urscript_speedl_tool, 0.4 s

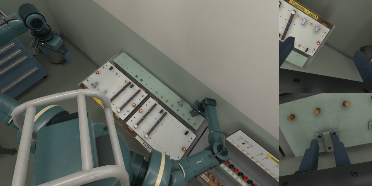R 476 1005 300, 2 100 3, -75 0 67, 26. L -319 603 430, 0 100 0, -92 0 39, 110. Base. Camera 1047, 8 91 40, 100 -9 0

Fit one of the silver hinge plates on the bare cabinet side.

speedl(in_tool([-0.028, 0.005, 0.000, 0.00, 0.00, 0.00]), a=5) # right
rq_move(195) # right
speedl(in_tool([0.000, 0.000, 0.000, 0.00, 0.00, 0.00]), a=5) # left
rq_move(0) # left
set_base([0.000, 0.000, 0.000])
